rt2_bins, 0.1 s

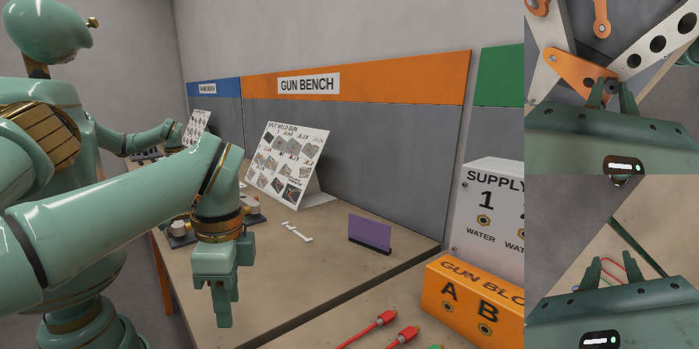R 271 -450 982, 0 0 -100, 56 83 0, 39. L 360 245 939, 0 0 -100, -97 -24 0, 27. Base. Camera 167 -782 1287, 44 84 -30, 88 -48 -6

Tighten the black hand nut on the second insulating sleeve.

0 128 128 128 128 128 128 165 128 128 128 128 128 96 255 128 128 128
